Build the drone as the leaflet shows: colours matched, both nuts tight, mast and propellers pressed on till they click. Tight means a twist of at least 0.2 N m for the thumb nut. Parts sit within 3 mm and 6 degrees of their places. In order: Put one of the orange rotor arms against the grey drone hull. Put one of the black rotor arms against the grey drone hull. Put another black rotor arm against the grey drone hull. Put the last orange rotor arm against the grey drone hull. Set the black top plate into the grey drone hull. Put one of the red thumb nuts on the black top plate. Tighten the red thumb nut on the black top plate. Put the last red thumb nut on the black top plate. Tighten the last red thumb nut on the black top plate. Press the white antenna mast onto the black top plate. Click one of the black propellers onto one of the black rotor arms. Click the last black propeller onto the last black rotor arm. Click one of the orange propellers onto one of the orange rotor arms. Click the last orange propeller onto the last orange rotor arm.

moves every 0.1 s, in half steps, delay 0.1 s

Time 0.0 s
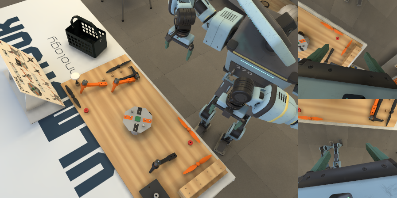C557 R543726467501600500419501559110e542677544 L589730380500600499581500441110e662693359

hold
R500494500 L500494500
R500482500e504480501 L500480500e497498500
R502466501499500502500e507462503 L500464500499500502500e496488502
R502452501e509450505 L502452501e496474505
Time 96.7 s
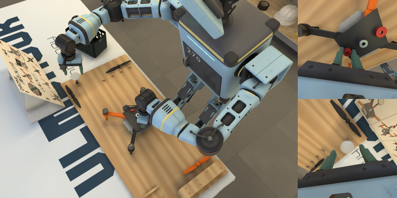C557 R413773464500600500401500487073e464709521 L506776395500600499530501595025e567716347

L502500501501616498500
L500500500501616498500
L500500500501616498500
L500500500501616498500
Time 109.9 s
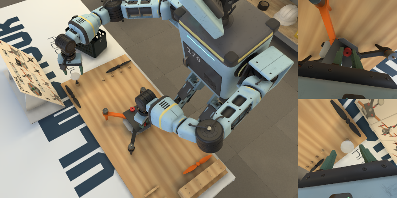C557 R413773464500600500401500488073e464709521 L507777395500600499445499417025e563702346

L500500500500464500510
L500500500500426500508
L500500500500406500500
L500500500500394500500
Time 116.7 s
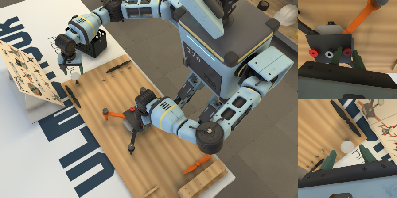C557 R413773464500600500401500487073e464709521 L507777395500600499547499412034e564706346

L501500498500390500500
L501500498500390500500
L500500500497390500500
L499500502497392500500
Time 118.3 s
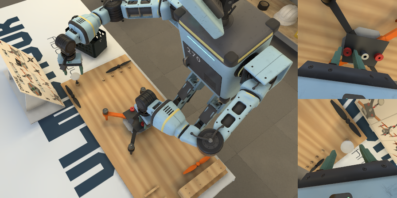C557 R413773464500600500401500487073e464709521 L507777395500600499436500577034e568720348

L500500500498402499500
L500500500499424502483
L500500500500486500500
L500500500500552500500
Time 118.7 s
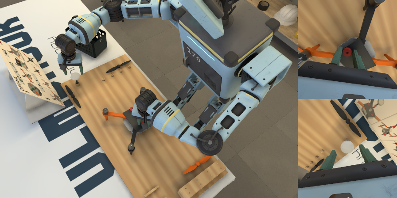C557 R413773464500600500401500487073e464709521 L507777395500600499401500515026e569725349

L500500500500590500500
L500500500501604498500
L500500500501608498500e492470491
L500500500500610500500
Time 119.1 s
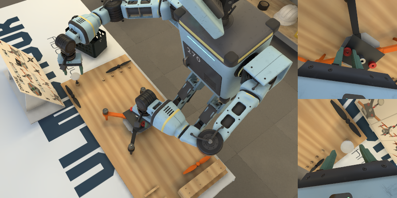C557 R413773464500600500401500487073e464709521 L507777395500600499425501566025e568722348

L500500500500610500500
L500500500501610498500
L500500500501610498500
L500500500503610500500
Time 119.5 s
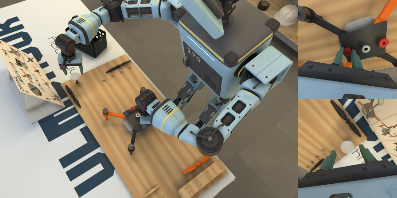C557 R413773464500600500401500488073e464709521 L507777395500600499500501600025e567716347

L500500500503610500500
L500500500503608500500
L500500500501608498500
L500500500501610498500
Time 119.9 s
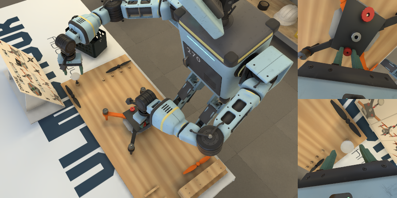C557 R413773464500600500401500487073e464709521 L507777395500600499574501567025e566712346

L500500500501610498500
L500500500501610498500
L500500500501610498500
L500500500501610498500
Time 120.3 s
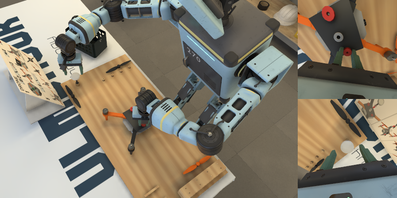C557 R413773464500600500401500487073e464709521 L507777395500600499599500490025e565709346

L500500500501610498500e494480501
L500500500500604500500
L500500500500486500500
hold
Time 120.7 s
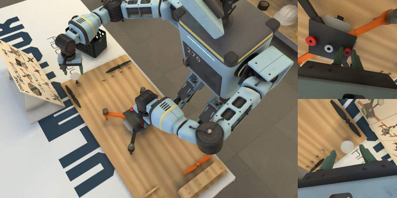C557 R412773464500600500401500488073e464709521 L507777395500600499561499421025e564706346

hold
hold
hold
L500500500500512500500
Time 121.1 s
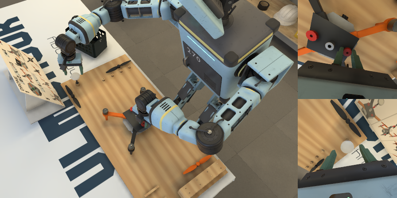C557 R413773464500600500401500487073e464709521 L507777395500600500579499438025e564707346

L500500500500526500500
L500500500500534500500
L500500500500536500490
L500500500500528500500
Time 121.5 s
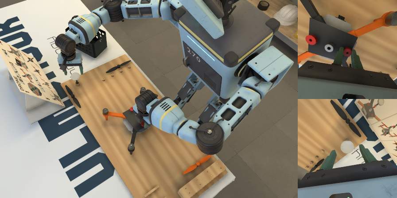C557 R413773464500600500401500487073e464709521 L507777395500600499568499427025e564706346

L500500500500518500500
L500500500500514500500
L500500500500512500500
L500500500500512500500
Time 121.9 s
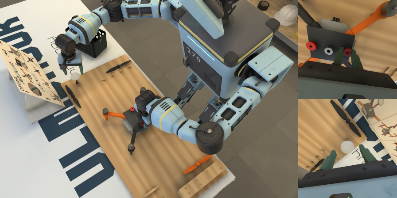C557 R413773464500600500401500487073e464709521 L507777395500600499556499417024e564706346

L500500500500512500500
hold
hold
R500522503 L500500500500502500515
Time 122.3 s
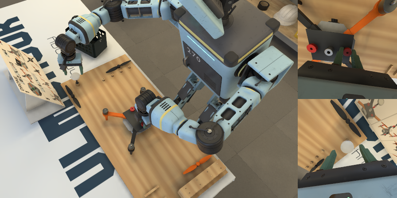C557 R413773464500600500401500487073e464709521 L507777395500600499551499414024e564706346

R501546506
R501562506502500501500
R500568503
R502564501
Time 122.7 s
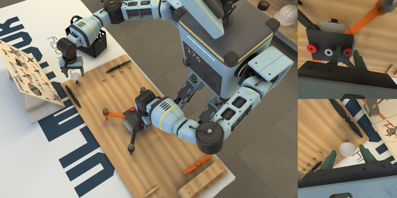C557 R413781465500600501401500488073e465712520 L507777395500600499550499414039e564706346

R499548502
R498526499
hold
hold
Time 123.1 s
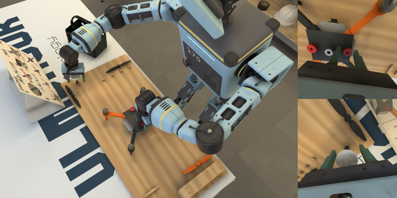C557 R413792465500600501401500487073e466717517 L507777395500600499550499413039e564706346

R500500503500500500460
R499500502500500500460
R500500500500500500460
R501498498500500500460
